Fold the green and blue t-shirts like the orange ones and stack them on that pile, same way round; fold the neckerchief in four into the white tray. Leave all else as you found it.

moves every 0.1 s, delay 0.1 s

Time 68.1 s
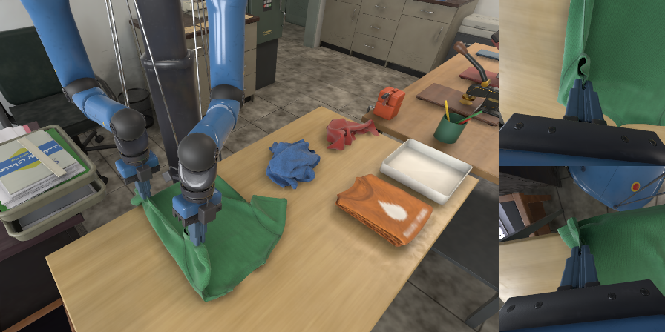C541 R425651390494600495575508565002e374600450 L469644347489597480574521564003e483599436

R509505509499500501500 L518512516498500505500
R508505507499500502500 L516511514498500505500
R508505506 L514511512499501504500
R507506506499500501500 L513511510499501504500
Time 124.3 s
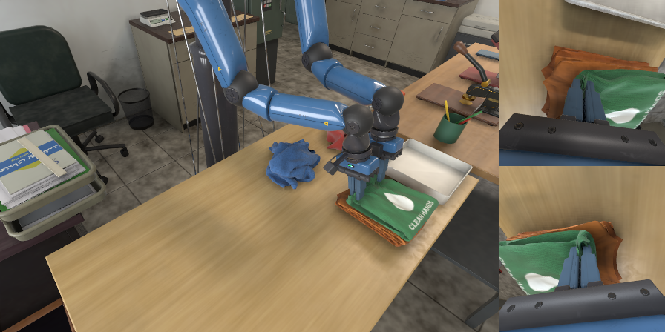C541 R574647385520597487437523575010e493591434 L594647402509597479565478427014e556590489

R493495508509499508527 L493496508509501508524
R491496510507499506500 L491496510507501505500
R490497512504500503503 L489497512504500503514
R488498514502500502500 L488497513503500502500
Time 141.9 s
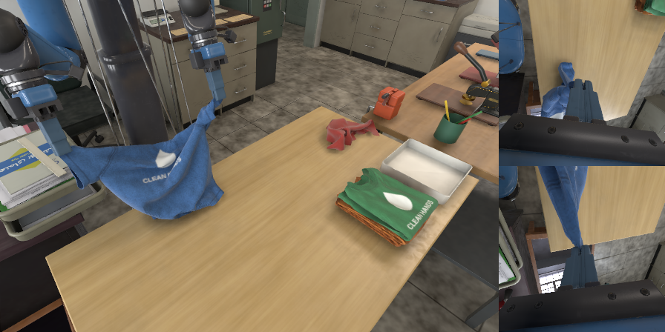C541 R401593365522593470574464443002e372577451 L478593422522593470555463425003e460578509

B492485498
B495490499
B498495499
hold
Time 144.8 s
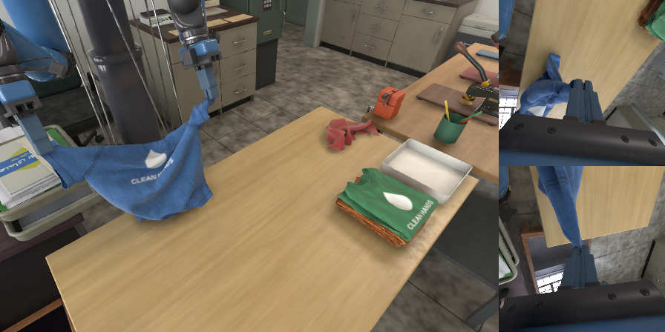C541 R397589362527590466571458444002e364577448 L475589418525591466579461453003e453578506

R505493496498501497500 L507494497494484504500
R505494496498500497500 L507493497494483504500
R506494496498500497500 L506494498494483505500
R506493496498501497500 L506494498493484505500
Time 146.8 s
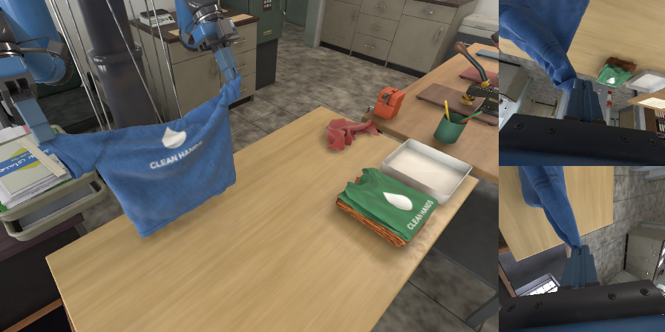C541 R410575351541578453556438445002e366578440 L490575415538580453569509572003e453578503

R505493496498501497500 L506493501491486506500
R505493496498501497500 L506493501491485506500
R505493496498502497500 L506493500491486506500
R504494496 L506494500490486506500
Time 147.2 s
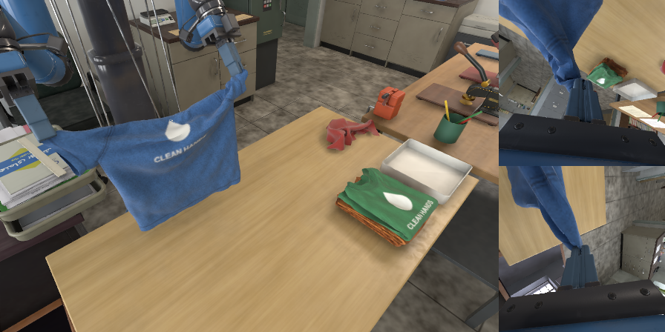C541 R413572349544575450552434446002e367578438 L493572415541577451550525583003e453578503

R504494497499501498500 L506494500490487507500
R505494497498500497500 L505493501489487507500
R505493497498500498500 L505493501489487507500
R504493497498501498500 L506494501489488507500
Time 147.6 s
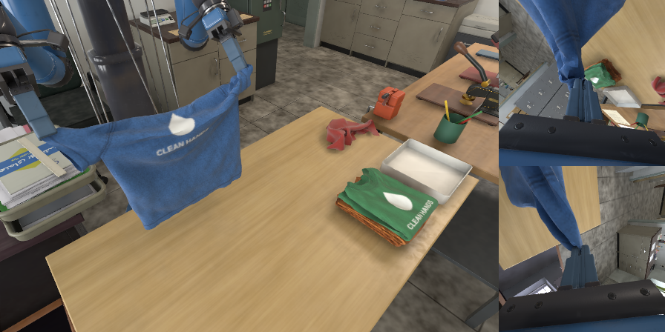C541 R415569348546572448549431447002e367578437 L495569415544573448529543585003e453578504

R504494497498501498500 L506494501489488508500
R504494497498500498500 L506494501490487508500
R504494497498500498500 L506494501490487507500
R503494497498501498500 L506494501489487507500
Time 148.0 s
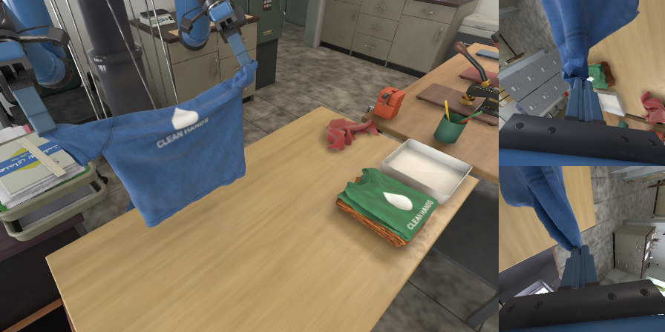C541 R417567346547569446547428449002e368578435 L498567415545570445507559581003e452578505

R503494498499501497500 L506494501489487507500
R504494498499500497500 L505494501489488507500
R503495498498500498500 L505495502490489507500
R503495498 L505496502491489506500
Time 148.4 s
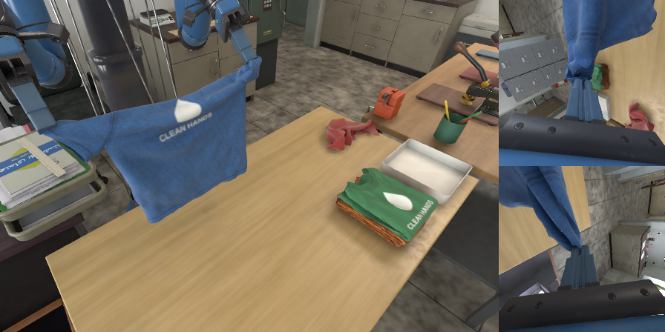C541 R418564345549566444544425450002e368578435 L500565416548566442485571569003e452578506

R502496498499501499500 L504496501493491505500
R501497499499501499500 L503497501495494504500
R501498500499500499500 L502498501497497502500
R500499500 L500499500
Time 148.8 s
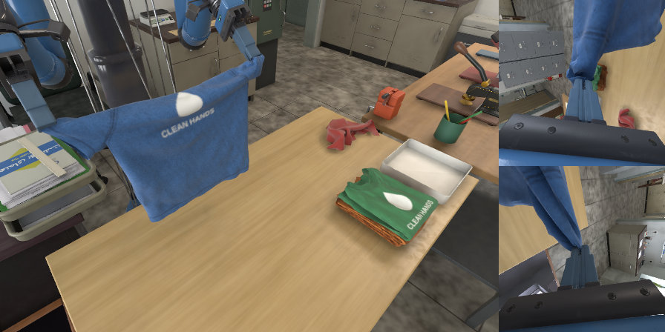C541 R419563345550565442543424451002e368578434 L502563416550564442472575559003e452578507

hold
hold
hold
hold
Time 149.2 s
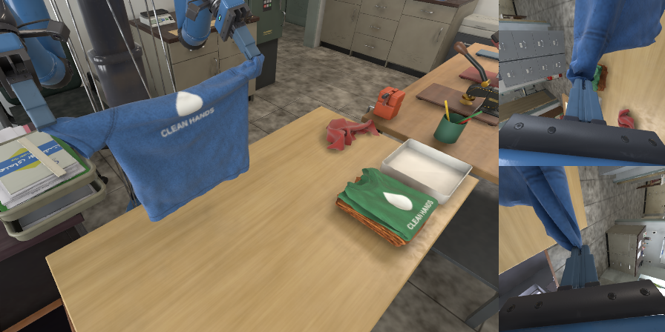C541 R419563345550564442542424451002e368578435 L502563416550564442472576559003e452578507

L500500501500499500500
hold
hold
hold
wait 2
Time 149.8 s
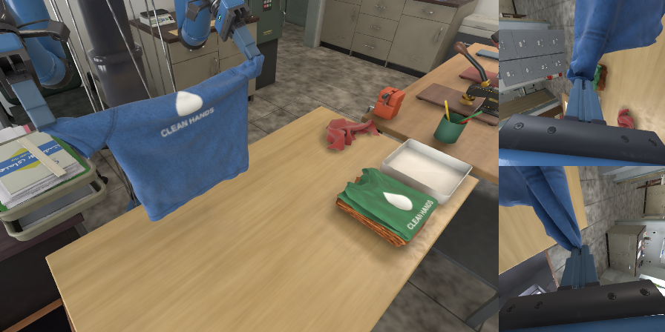C541 R419563345550565442542424451002e368578435 L502563416551564442472576559003e451578507

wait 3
R496502501498503498500 L496502500496500497500
R491505501495507496500 L490505500493500494500
R486507503493511495500 L485507503489500491500
R483507506491513494500 L482507505487500489500
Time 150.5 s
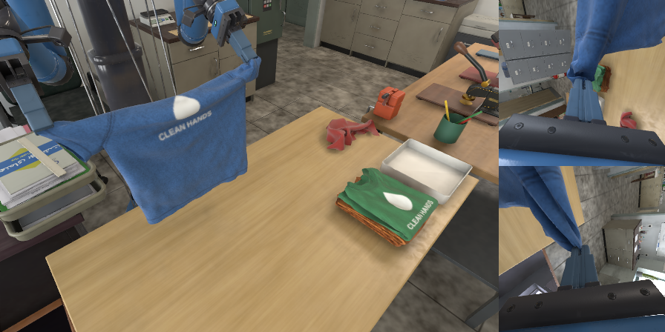C541 R416565345547558434534419452002e364578444 L498565416556554437478583551003e449576519

R481506509491514495500 L480506508487502488500
R480505509492515496500 L480505509487505489500
R479505509492516496500 L480505509487506491500
R479505510492515497500 L480505510488506491500
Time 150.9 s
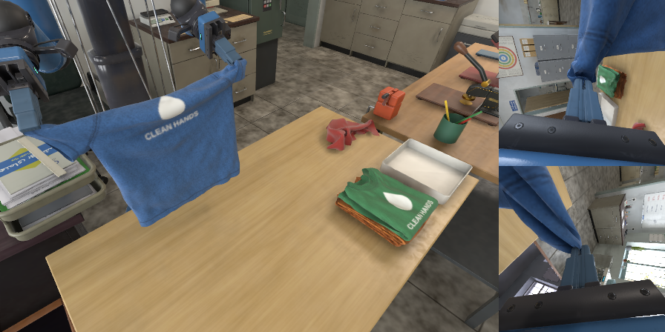C541 R408567348536548420520412457002e357575458 L491568420559534427493593537003e450571536

R482504511493512498500 L481504511491506493500
R484503512494510498500 L482503511494505495500
R484503513495508498500 L485503513497503498500
R485503513496506499500 L486503513499503499500
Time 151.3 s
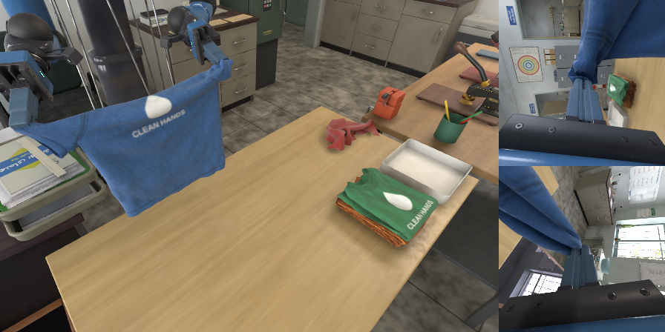C541 R400569354522538410509408463002e347570470 L482570425555519419504597526003e457564551

R488504511497505499500 L488503511500503500500
R490504508498505499500 L491504508500503500500
R494507503500504500500 L496506504503501502500
R499510499503502501500 L500510500506499504500
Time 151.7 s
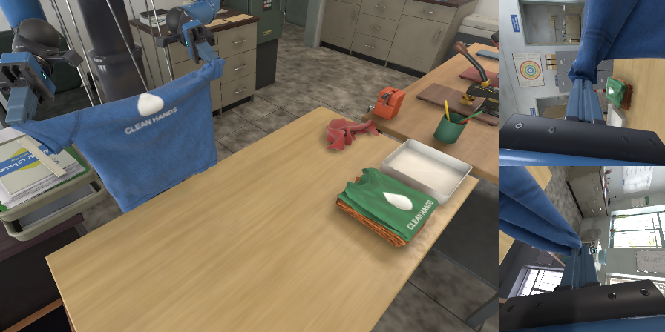C541 R395571358516534407505406466002e339566476 L477571429551520417505596526003e465560556

R502514497507501501500 L502513497508499505500
R504517495509500502500 L504517495510498506500
R505519493510498502500 L505519493511497507500
R506521492511495502500 L506520492512498508500
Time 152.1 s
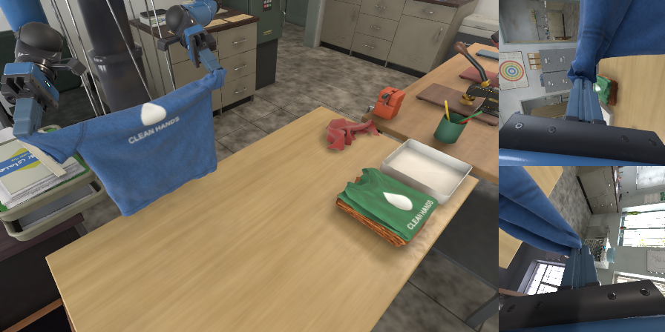C541 R396577357515544412508410456002e342567473 L479578428551535422496592538003e462562554

R508523491512493503500 L508522491513498509500
R511524489513491504500 L510524489513497509500
R512524487513490504500 L511525487512497509500
R512524486513490504500 L512525486512497509500
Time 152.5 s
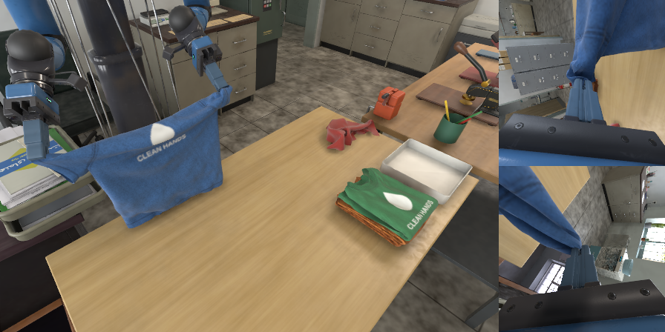C541 R400588352521561423518421442002e351572467 L483588423548555432483582554003e453568543

R512524486512490505500 L513524486512498509500
R512525486511489506500 L513524486511498509500
R512525486511489506500 L513525486510497508500
R513524485510490506500 L513525486510497508500
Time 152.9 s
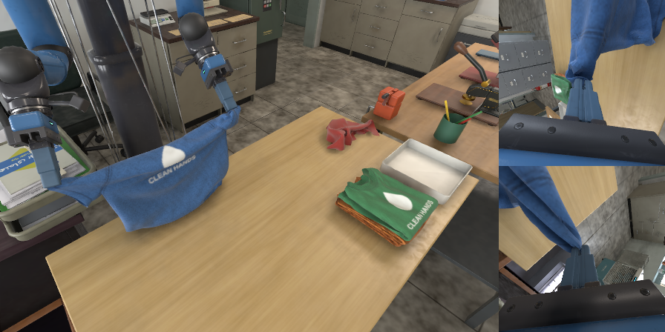C541 R406599346527575440534434433002e360576454 L488599417542572445470568567003e448574528

R514525485510490506500 L514525485511498508500
R514525484510489505500 L514525484511498508500
R514524484510490505500 L514524484510497508500
R513522485509491505500 L513522485509497507500
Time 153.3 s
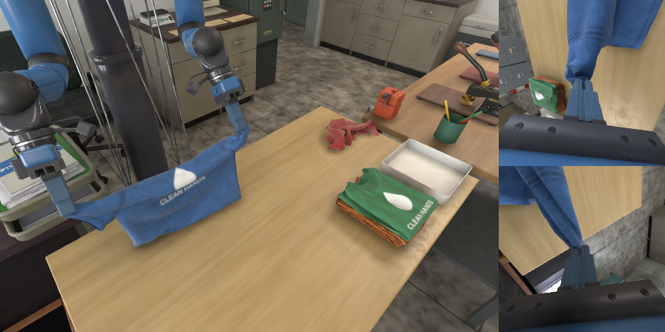C541 R412610339529585457550448431002e366578439 L494611410534584459460553575003e451577511

R511517488507493504500 L511517489507498506500
R507512492505495503500 L508512493505499504500
R503506497502497502500 L504506497
L500501500
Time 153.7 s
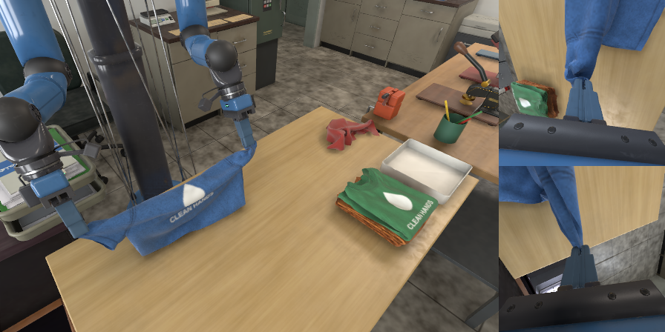C541 R416618333528591468559458431002e371577427 L499618405528590468455542579003e455578498

R500498501500500500500
hold
hold
B504500500
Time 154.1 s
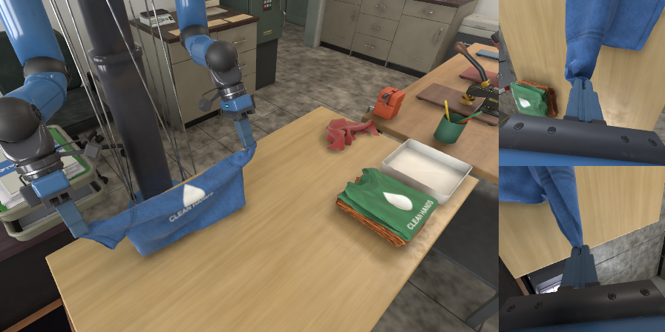C541 R416618334527591468560458432002e371577426 L498618405528590468455542579003e455578498

B510501500
L501500499501500501500 B517502500
B523503500
B529503500
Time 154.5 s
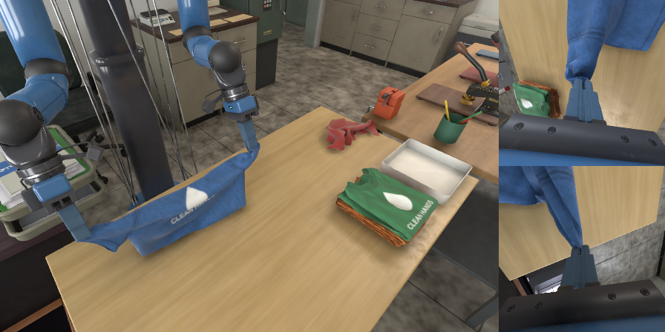C541 R419617330528591468559458432002e374577423 L502618401528590468455542579003e458578495

L502502498 B532504500
L501501499500500500500 B533504501
B532504501
B530503500
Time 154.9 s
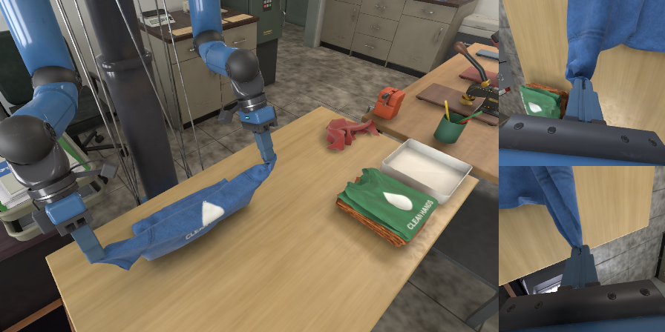C541 R430618319527591468560458432002e384577413 L512618390528591468454541579003e467578485

B526503500
B521502500
B514501500
B507500500
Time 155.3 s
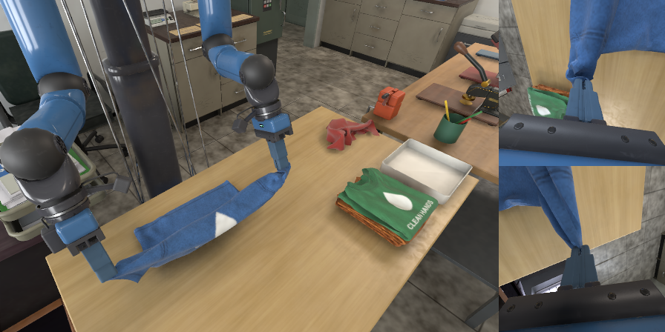C541 R437618311527591468560458431002e392577404 L520618382528591468454541579003e475578476

hold
hold
hold
hold
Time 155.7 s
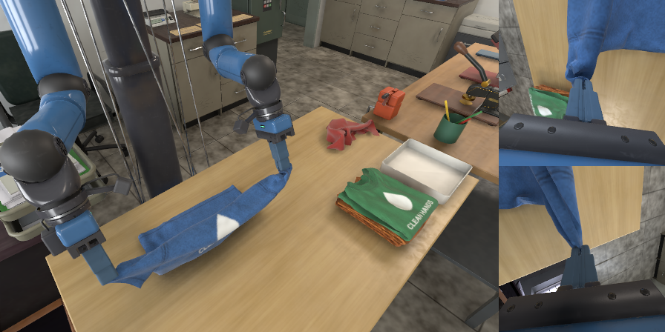C541 R437618311528591468560458432002e393577403 L520618382528591468455542579003e476578475

hold
hold
hold
hold
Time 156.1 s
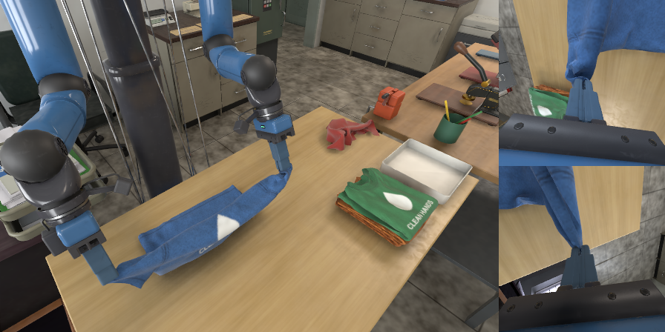C541 R438618310527591468560458432002e393577403 L520618382528591468454542579003e476578475

hold
R501507498 L501507499
R503515495501500501500 L503515496501500501500
R505522492502500502500 L505522493502500502500
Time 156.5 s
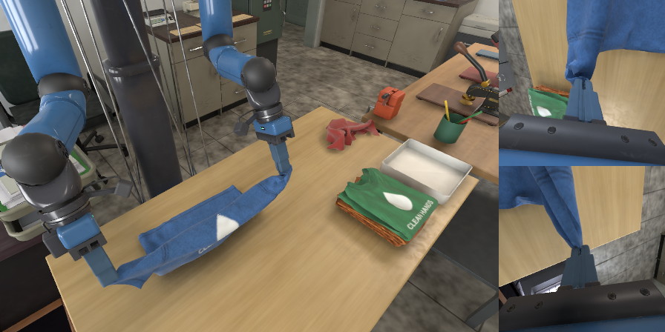C541 R438620310527591468560458431002e393577402 L520620382528591468454541579003e476578474

R506526491503500502500 L506525491503500502500
R506526490503500502500 L506526491503500502500
R506525491502500502500 L506525492502500502500
R506524492502500502500 L506523493502500502500
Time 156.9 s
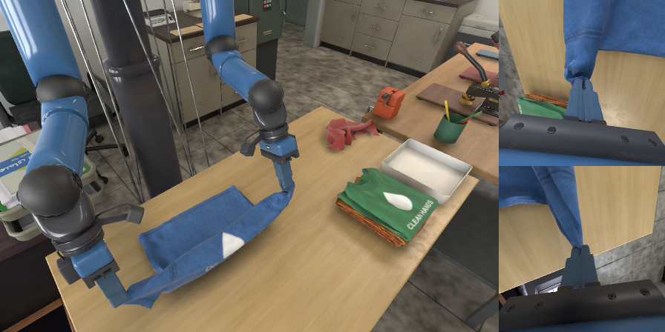C541 R441631306524593472561463430002e395576397 L523632378525593472453537580003e478577469

R506523492502500502500 L507523493502500502500
R507522491502500502500 L508523491502500502500
R509522490502500502500 L508523490502500502500
R509522489502500502500 L509522490503500502500
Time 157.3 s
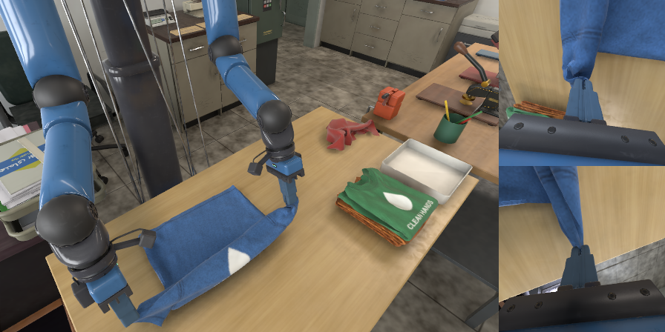C541 R444642302522595475562467429002e399573389 L526642374522594475452533581003e482576462

R509521490502500502500 L509521490503500502500
R509519491502500502500 L509518491502500502500
R508516491502500502500 L508516492502500502500
R506512492502500502500 L507513492
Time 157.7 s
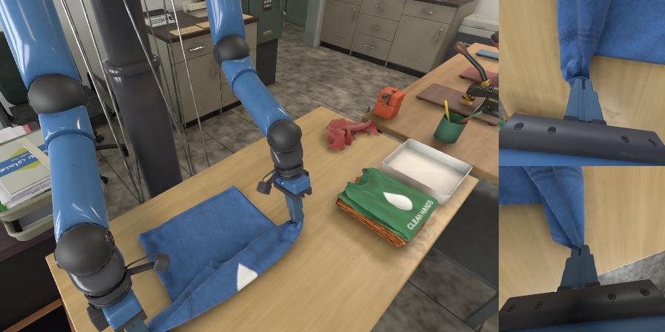C541 R448651297519596479563472428002e404569379 L530652369519596479451528583003e487573453

R506510494 L506510493501500501500
R506508494501500501500 L505508494502500502500
R505506495501500501500 L504506495
R503504496501500501500 L503504497501500501500
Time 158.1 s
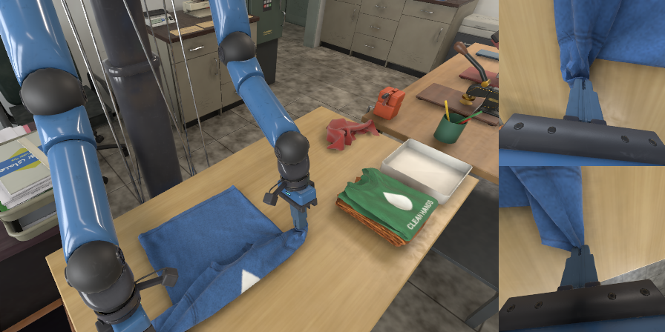C541 R451656294517597481564475427002e409563370 L533656366517597481451525583003e491569445

R501502498501500501500 L502502498
R501500499
L500500500
hold
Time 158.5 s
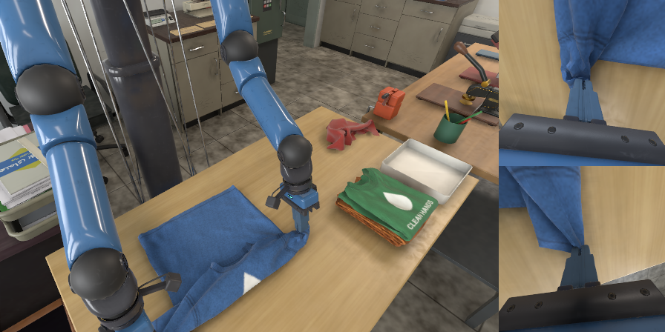C541 R451657293516597482564476427002e412559366 L534657365516597482450524583003e492567442

hold
hold
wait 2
R500500500500500499511 L502501502500500500515
R500501499499500499526 L504501503500500500526
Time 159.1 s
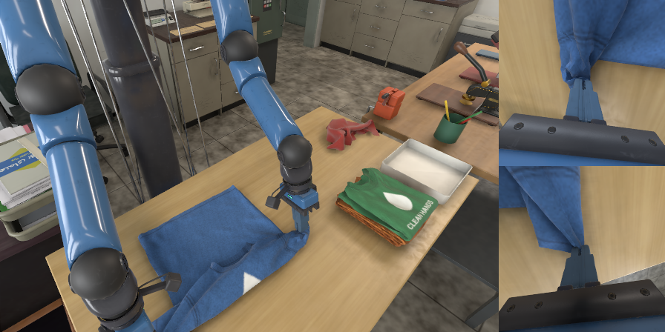C541 R451657293516597482564476427002e412559366 L534657365516597482450524583003e493567442

R500500498 L506500504
R500498497499500499527 L508498504500500500535
R499495497499499499500 L508495505501501500500
R498492499499497500500 L506491504501503500500
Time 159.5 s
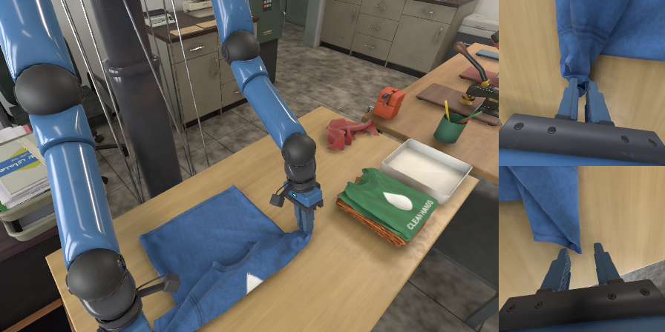C541 R451656292517596480564474428038e411559366 L537657367516597482451524584030e494568443

R499484502498492502500 L501484504501508499500
R498477506498486504500 L496477505502513497500
R497471510498483504500 L493471507503515497500
R496469513498482504503 L491469508503515497500
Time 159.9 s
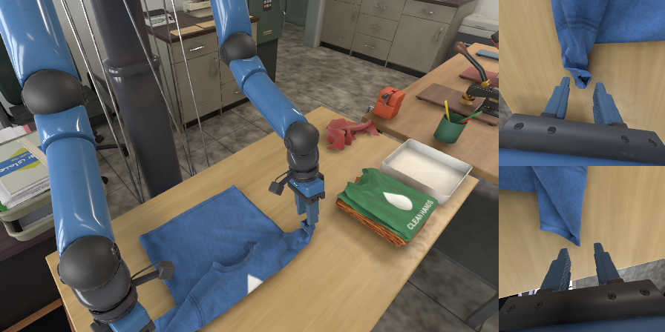C541 R451648293517597480575475439038e409564371 L537649369516597482464523590038e492570447

R496474515499482505500 L489474508503515498500
R496479517500482505494 L487480509503516498494
R495483521500483505500 L484483511504516499500
R494485525500483504487 L480485512505516500491
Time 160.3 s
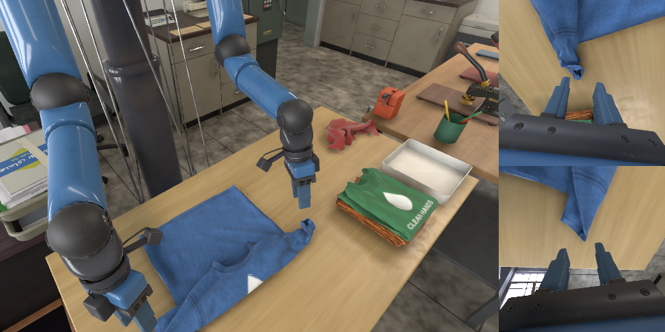C541 R449637300515597483590479462041e405569380 L531638373515597482488520597035e487573454

R493486529500482504500 L476486513504516500500
R492487532500482505490 L473487514504515500496
R491489535500483505500 L471488515504515499500
R491490536500483504497 L471490515504516499496
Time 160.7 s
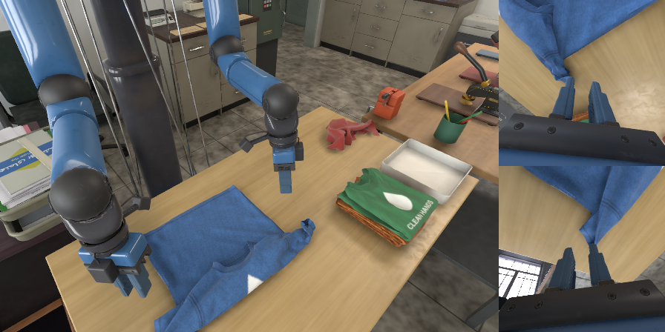C541 R446631314512598486598486488024e401573391 L521632379512598485512513598025e483575460

R491492535500482504500 L471492515505516500500
R492493535500482505495 L472493515505515500495
R492495534501483505500 L473494514504515501500
R492496534502483504495 L474496514504515502496
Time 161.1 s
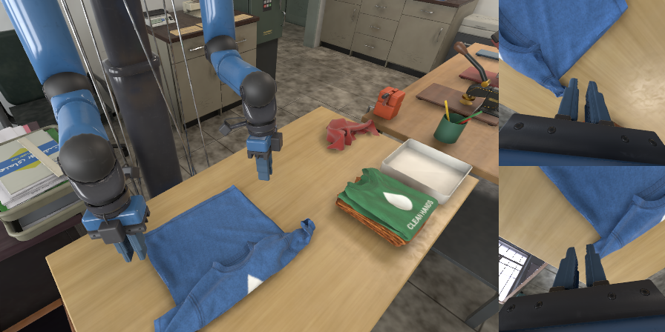C541 R442628330509599489599493515016e395577403 L508628386510599489535507593016e478577467

R492496533503483504500 L474497515504515502500
R492496533503482504497 L474496515504515502497
R492497534503482504500 L474496515504515502500
R492498534503483504500 L475497514504515502500
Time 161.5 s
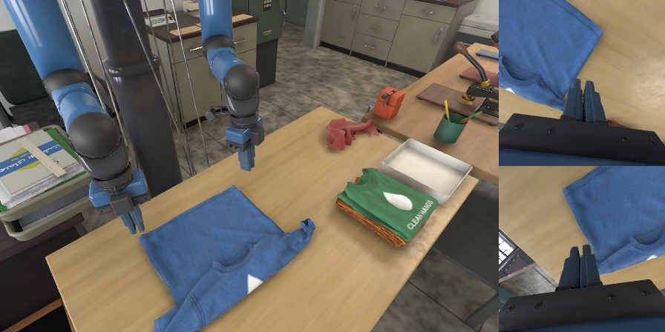C541 R438626347505600495590498544006e389578414 L495626393505600494558502581007e475578474

R492498532503484503500 L476498514504514503500
R492499530502485503494 L478499513504513503493
R494500524502489503500 L482500511503511502500
R496500517502492502500 L488499507502507501500
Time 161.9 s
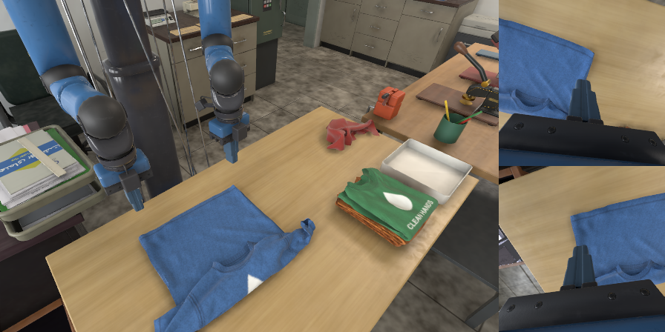C541 R435625358501600498579500561000e384578420 L486625398501600498572501569000e475578477

R498499509 L494500504501504501500
hold
R500500500 L500500500500500500500
R500500500500499500500
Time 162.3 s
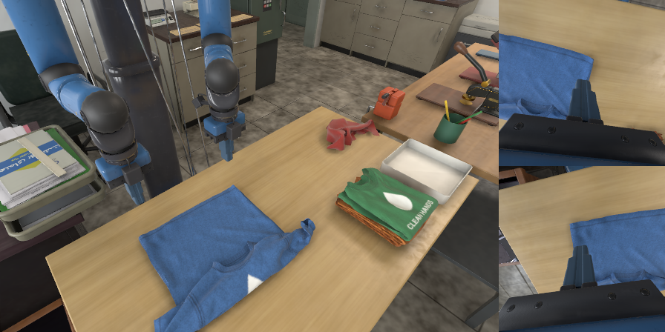C541 R434625362500600500576500565000e382577422 L484625400500600499576501565000e474578479

R500500500
hold
hold
hold
L499500499
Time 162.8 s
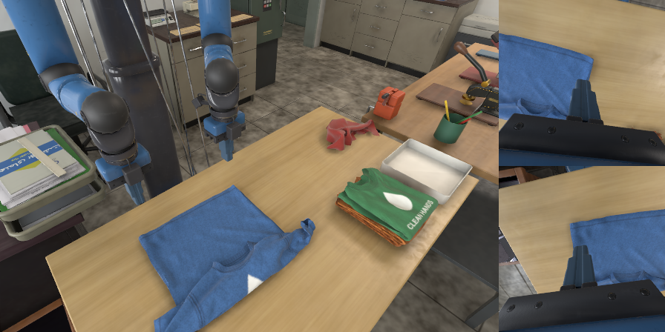C541 R434625362500600500575500566000e382577422 L484625400500600499576500565000e474578479

hold
hold
L500500500
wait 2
R500502500 L500501500
R500507500e500507500 L500507500e500507499
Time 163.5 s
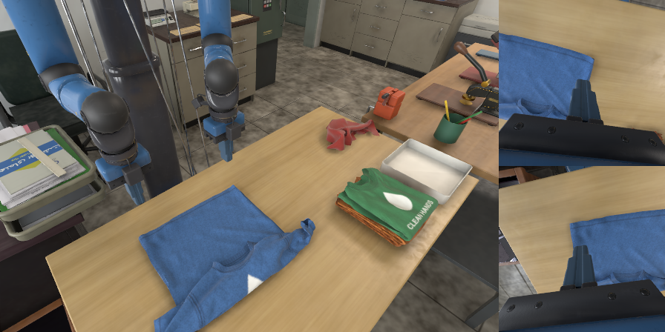C541 R434625362500600500575500566000e382577422 L483626400500600499576500565000e474578479

R499514500e500516500 L500515500e500516499
R499520500e500521500 L500521500e500521499
R500525500e500521500 L500524500e500521500
R500525500e500520500 L500524500e500520500
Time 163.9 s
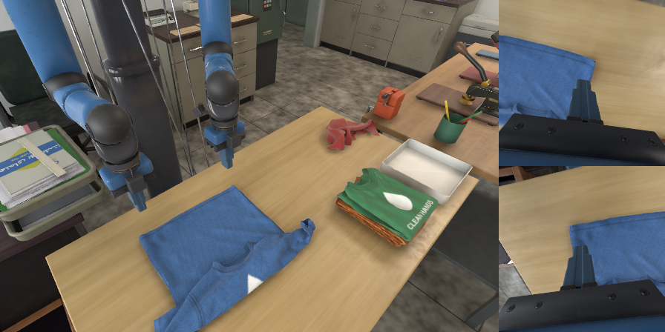C541 R434633362500600500575500566000e382583422 L483633400500600499576500565000e474584479

R500522500e500520500 L500522501e500520500
R500520500e500520500 L500520500e500520500
R500520501e500520500 L500520500e500520499
R500519500e500520500 L500519500e500520499
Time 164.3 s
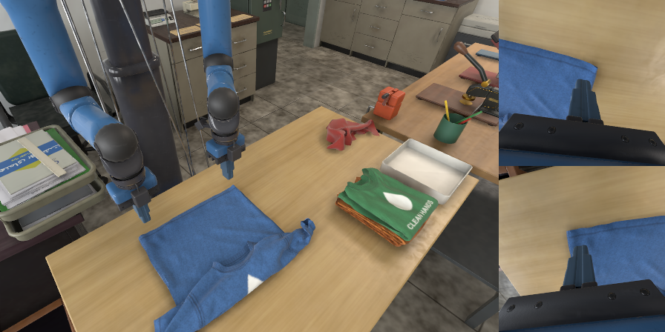C541 R434643362500600500575500566000e382592422 L483643400500600499576500565000e474593479

R500519500e500520500 L500519500e500520500
R500519500e500520500 L500519500e500520499
R500516500e500520500 L500516500e500520499
R500509500e501517499 L500509500e500517499
